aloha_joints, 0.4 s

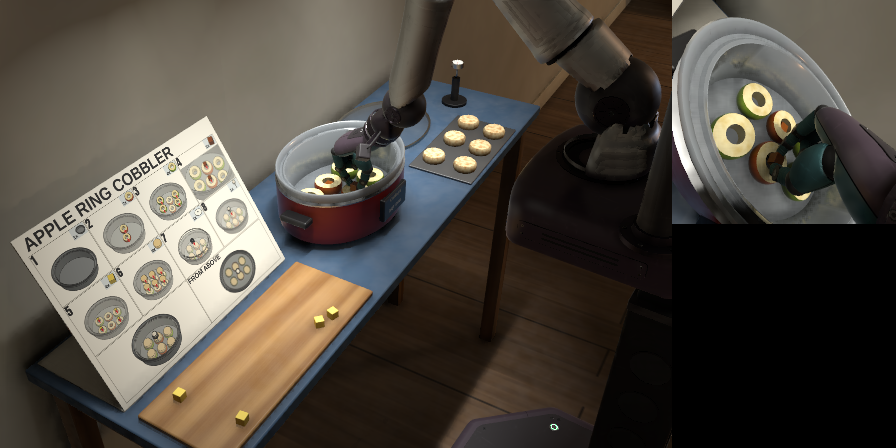R joints -10 50 -10 117 5 -24 -6, 522 -11 76, 1 -17 -98, 100 5 0, 4, tips 16 32 124, 16 58 125, 7 45 64, -10 42 57, -22 41 52. Torso joints 779. Base. Camera -172 1027 890, 47 -66 -59, -82 -57 -2
[-0.170, 0.866, -0.177, 2.048, 0.083, -0.410, -0.099, 0.04, 0.016, 0.032, 0.124, 0.016, 0.058, 0.125, 0.007, 0.045, 0.064, -0.010, 0.042, 0.057, -0.022, 0.041, 0.052, 0.779, 0.000, 0.000, 0.000]

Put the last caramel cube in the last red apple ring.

[-0.167, 0.876, -0.175, 2.046, 0.082, -0.418, -0.097, 0.00, 0.016, 0.039, 0.122, 0.017, 0.051, 0.123, 0.007, 0.045, 0.064, -0.010, 0.043, 0.057, -0.021, 0.041, 0.052, 0.779, 0.000, 0.000, 0.000]
